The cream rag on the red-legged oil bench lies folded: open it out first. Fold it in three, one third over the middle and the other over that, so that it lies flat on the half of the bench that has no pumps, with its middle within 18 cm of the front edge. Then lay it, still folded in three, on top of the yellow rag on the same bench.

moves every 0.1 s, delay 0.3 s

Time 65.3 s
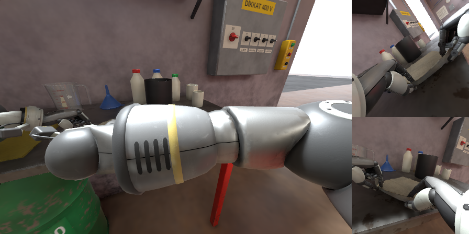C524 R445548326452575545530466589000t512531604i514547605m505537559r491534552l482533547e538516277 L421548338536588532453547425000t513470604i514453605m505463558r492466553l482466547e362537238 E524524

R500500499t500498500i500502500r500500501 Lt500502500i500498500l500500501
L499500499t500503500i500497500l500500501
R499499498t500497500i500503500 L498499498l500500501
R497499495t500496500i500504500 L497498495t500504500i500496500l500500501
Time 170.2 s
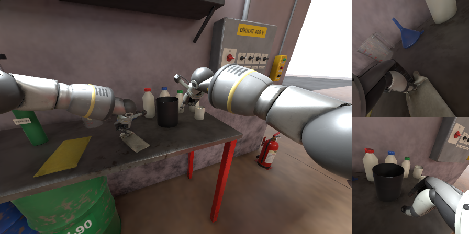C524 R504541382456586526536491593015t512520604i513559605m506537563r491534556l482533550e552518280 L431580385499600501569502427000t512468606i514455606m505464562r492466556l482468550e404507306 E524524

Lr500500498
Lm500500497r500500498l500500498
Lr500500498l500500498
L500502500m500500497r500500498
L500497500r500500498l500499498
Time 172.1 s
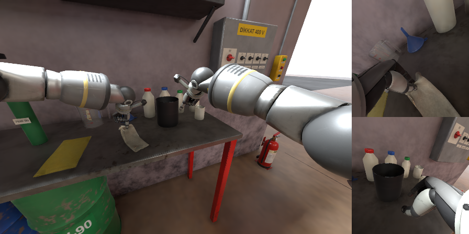C524 R504541382456586526536491593015t512520604i513559605m506537563r491534556l482533550e552518280 L433567382499600501569501428000t512469606i514456606m505462553r492464547l482465543e402502303 E524524

L514463486
L513465484499502501500
L513467481499503501500
L511469478500504500500
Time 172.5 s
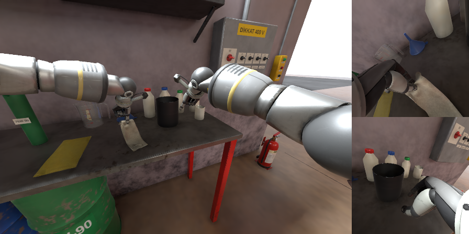C524 R504541382456586526536491593015t512520604i513559605m506537563r491534556l482533550e552518280 L437556379500600502568501427000t512469606i514456606m505462553r492464547l482465543e402499301 E524524

L508471476500504500500
L501476475500505500500
L491483476500506500500
L478490476500506500500
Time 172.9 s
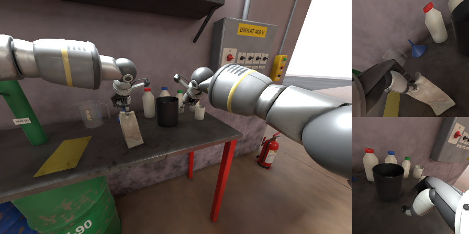C524 R504541382456586526536491593015t512520604i513559605m506537563r491534556l482533550e552518280 L442541369499600501564502423000t512469606i514456606m505462553r492464547l482465543e400492295 E524524

L467495476499507500500
L462499476499507500500
L460501477500507500500e463557481
L460501477500507501500e470573488
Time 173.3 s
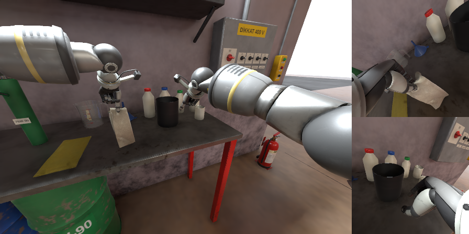C524 R504541382456586525536491593015t512520604i513559605m506537563r491534556l482533550e552518280 L433536358499600502557502418000t512469606i514456606m505462553r492464547l482465543e387499286 E524524

L460501477499508501500
L464501479499507500500
L469502481499506500500e500559498
L471502483499505501500e497534489
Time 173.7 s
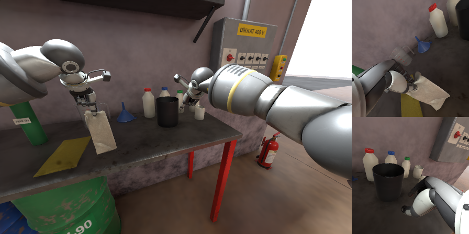C524 R504541382456586525536491593015t512520604i513559605m506537563r491534556l482533550e552518280 L419536350499600502548502413000t512469606i514456606m505462553r492464547l482465543e376519280 E524524

L468501481500505501500e493522480
L463500479500506501500e493520477
R500500500 L463500480500506501500e494519477
L469501484500505500500e497515483
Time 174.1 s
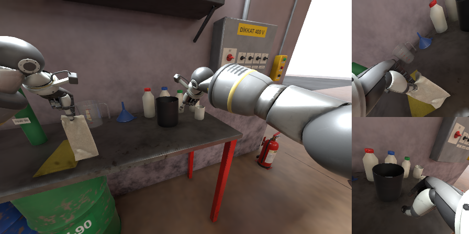C524 R504541382456586525536491593015t512520604i513559605m506537563r491534556l482533550e552518280 L405536342500600501540501408000t512469606i514456606m505462553r492464547l482465543e374545279 E524524

L475502488499503500500e498512487
L479502491499502500500e499510491
L486501494e499506494
L494501498500501501500
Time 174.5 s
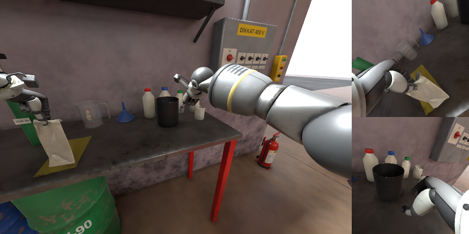C524 R504541382456586526536491593015t512520604i513559605m506537563r491534556l482533550e552518280 L391537334500600502532502405000t513469606i514456606m505462553r492464547l482465543e371553270 E524524

L499500500
hold
hold
hold
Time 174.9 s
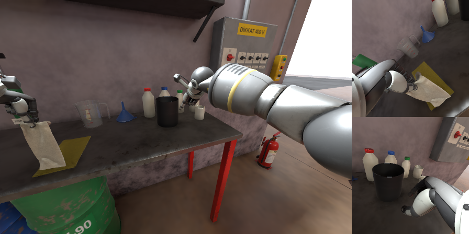C524 R504541382456586525537491593015t512520604i513559605m506537563r491534556l482533550e552518280 L386537332499600501531502405000t513469606i514456606m505462553r492464547l482465543e371556266 E524524

hold
hold
hold
hold
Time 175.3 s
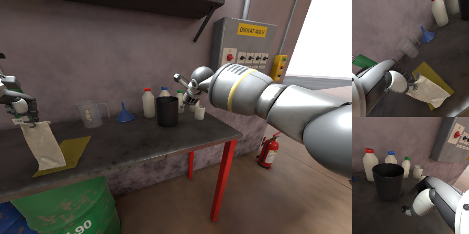C524 R504541382456586525536491593015t512520604i513559605m506537563r491534556l482533550e552518280 L386537332499600501531502405000t513469606i514456606m505462553r492464547l482465543e371556267 E524524

hold
hold
hold
hold
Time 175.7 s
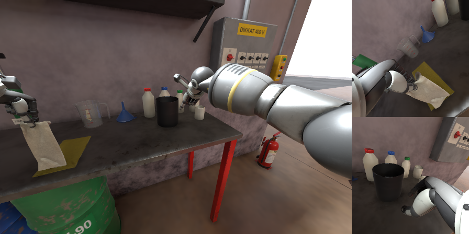C524 R504541382456586525536491593015t512520604i513559605m506537563r491534556l482533550e552518280 L386537332499600501531502405000t513469606i514456606m505462553r492464547l482465543e371556267 E524524

hold
hold
L500501501
L498505505e498499495
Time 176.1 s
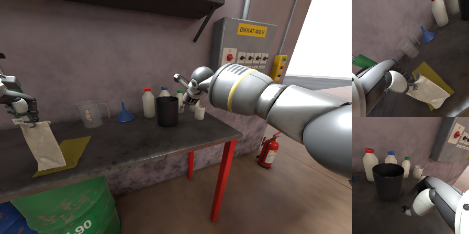C524 R504541382456586525536491593015t512520604i513559605m506537563r491534556l482533550e552518280 L386537332499600501531502405000t513469606i514456606m505462553r492464547l482465543e371556267 E524524

L496511510500500499500e497500491
L495513514e498500494
L495514516
L494514519
L492515521
